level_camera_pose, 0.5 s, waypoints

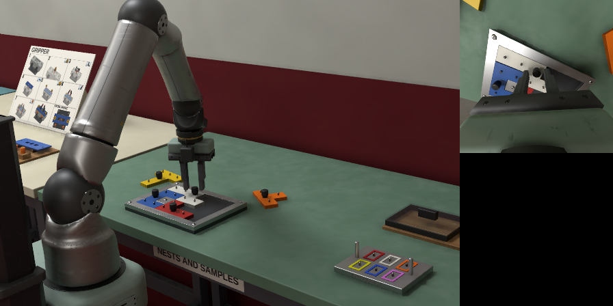R -131 649 1732, 0 100 0, 97 0 -23, 31. Camera 695, -2 31 95, 100 6 0
R467662683500600500597500477031

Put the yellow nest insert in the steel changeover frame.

R461652693500600500598500519031
